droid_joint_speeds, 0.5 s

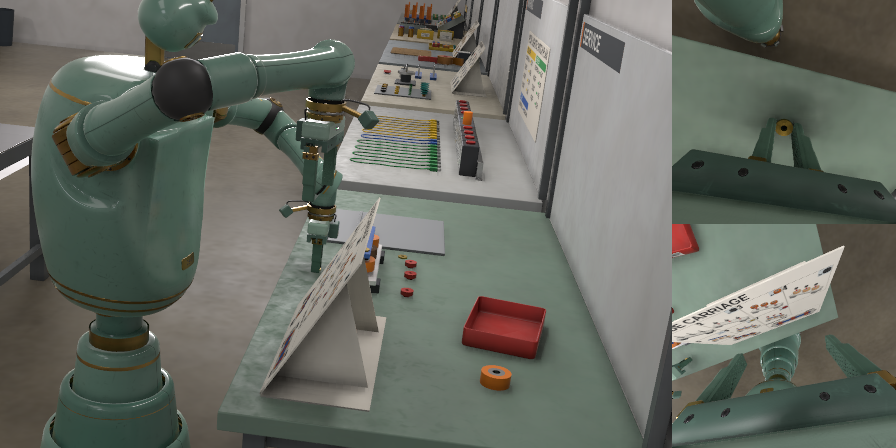R joints 129 33 -102 98 -100 113 -155, 452 -146 350, 0 0 -100, 0 -100 0, 110. L joints 36 78 -59 123 90 -86 79, 326 369 12, 0 0 -100, -17 99 0, 23. Torso joints 349. Base. Camera 856 -1664 769, -22 93 -30, 96 26 9

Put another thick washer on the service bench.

[0.00, 0.00, 0.00, 0.00, 0.00, 0.00, 0.00, 0.00, 0.00, -0.01, 0.00, -0.01, 0.00, 0.00, 0.00, 0.66, 0.000, 0.000, 0.000, 0.000]
